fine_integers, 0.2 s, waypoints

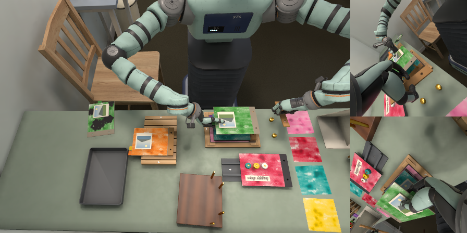R 526 -32 94, 8 99 -9, -6 -8 -99, 2, tips 13 30 104, 21 44 106, 5 45 105. L 501 192 117, 0 0 -100, 0 100 0, 9, tips 15 -23 91, 15 -53 92, 5 -37 55. Base. Camera 892 -164 883, -45 -6 -89, -2 100 -5
52562,-3205,9411,-16538,1102,-172,168,1310,3030,10391,2083,4386,10555,506,4531,10506,50066,19233,11719,-29,31402,-26,917,1502,-2308,9101,1479,-5298,9226,514,-3672,5547,0,0,0

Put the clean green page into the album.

52548,-3278,8731,-16716,1395,-445,55,1520,4286,9928,1860,3681,10275,472,4070,10286,50087,19239,11710,-30,31402,-21,0,1506,-2607,8919,1555,-4837,9032,512,-3673,5537,-1,-2,-2
